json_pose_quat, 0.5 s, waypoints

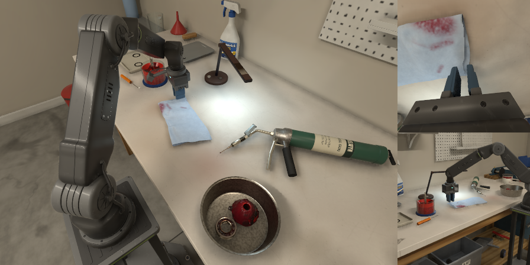R 410 317 35, 0 0 -100, 20 98 0, 16. Camera 75 -297 530, 39 57 -72, 81 -59 -2
{"arm": {"position": [0.410, 0.317, 0.035], "rotation": [0.000, 0.103, 0.995, -0.002], "gripper": 0.016}}

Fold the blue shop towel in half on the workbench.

{"arm": {"position": [0.403, 0.298, 0.044], "rotation": [-0.004, 0.120, 0.993, -0.001], "gripper": 0.024}}
